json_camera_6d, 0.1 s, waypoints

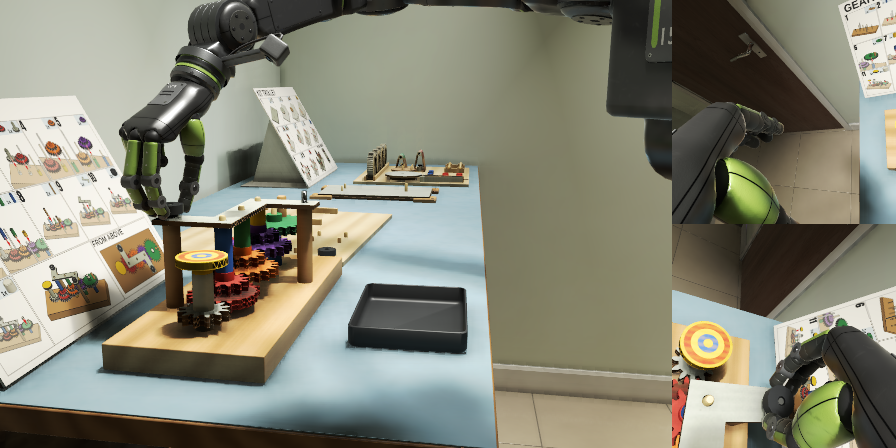R -186 -23 788, 0 98 21, -60 17 -78, 22, tips 15 29 124, 24 66 125, 6 66 125, -10 42 56, -22 42 51. L 32 -281 543, 0 98 20, 93 -7 35, 96, tips 15 12 123, 21 -106 124, 4 -106 125, -13 -107 122, -28 -104 102. Base. Camera 1108, 0 -98 -20
{"right": {"position": [-0.186, -0.023, 0.788], "rotation": [0.800, 0.127, -0.587, -0.600, 0.170, -0.781], "gripper": 0.022, "thumb": [0.015, 0.029, 0.124], "index": [0.024, 0.066, 0.125], "middle": [0.006, 0.066, 0.125], "ring": [-0.010, 0.042, 0.056], "little": [-0.022, 0.042, 0.051]}, "left": {"position": [0.032, -0.281, 0.543], "rotation": [-0.359, -0.187, 0.914, 0.933, -0.075, 0.351], "gripper": 0.096, "thumb": [0.015, 0.012, 0.123], "index": [0.021, -0.106, 0.124], "middle": [0.004, -0.106, 0.125], "ring": [-0.013, -0.107, 0.122], "little": [-0.028, -0.104, 0.102]}, "base": [0.000, 0.000, 0.000]}

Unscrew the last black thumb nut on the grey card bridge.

{"right": {"position": [-0.187, -0.023, 0.788], "rotation": [0.939, 0.073, -0.336, -0.343, 0.198, -0.918], "gripper": 0.008, "thumb": [0.017, 0.045, 0.120], "index": [0.023, 0.059, 0.123], "middle": [0.006, 0.060, 0.122], "ring": [-0.011, 0.042, 0.056], "little": [-0.021, 0.041, 0.052]}, "left": {"position": [0.031, -0.280, 0.543], "rotation": [-0.359, -0.188, 0.914, 0.933, -0.074, 0.351], "gripper": 0.096, "thumb": [0.015, 0.012, 0.123], "index": [0.021, -0.106, 0.124], "middle": [0.004, -0.106, 0.125], "ring": [-0.013, -0.107, 0.122], "little": [-0.028, -0.104, 0.102]}, "base": [0.000, 0.000, 0.000]}
